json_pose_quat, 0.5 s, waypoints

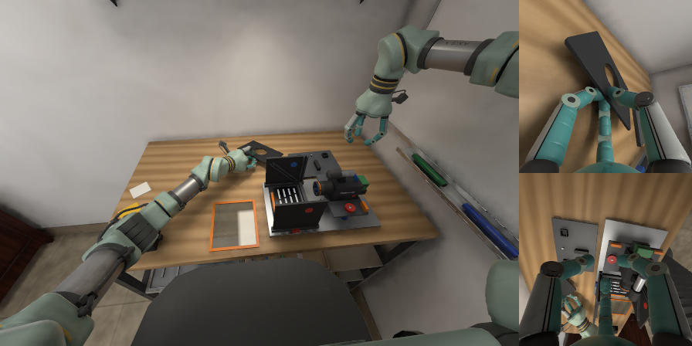R 570 -372 990, 0 0 -100, -94 34 0, 40, tips 0 -28 147, 24 14 147, -24 14 147. L 720 -40 807, 68 -60 -42, 31 -28 91, 1, tips 0 11 146, 6 -5 145, -5 -5 146. Base. Head -6 46. Camera 107 -10 1342, 69 -7 -72, -10 -100 0
{"right": {"position": [0.570, -0.372, 0.990], "rotation": [0.000, 0.575, -0.818, -0.001], "gripper": 0.040, "thumb": [0.000, -0.028, 0.147], "index": [0.024, 0.014, 0.147], "middle": [-0.024, 0.014, 0.147]}, "left": {"position": [0.720, -0.040, 0.807], "rotation": [0.491, 0.768, 0.346, 0.223], "gripper": 0.001, "thumb": [0.000, 0.011, 0.146], "index": [0.006, -0.005, 0.145], "middle": [-0.005, -0.005, 0.146]}, "base": [0.000, 0.000, 0.000], "head": [-0.100, 0.799]}

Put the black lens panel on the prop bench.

{"right": {"middle": [-0.025, 0.014, 0.147]}, "left": {"position": [0.719, -0.040, 0.802], "gripper": 0.000, "thumb": [0.000, 0.008, 0.143], "index": [-0.005, 0.004, 0.138], "middle": [0.007, 0.004, 0.138]}, "head": [-0.100, 0.796]}
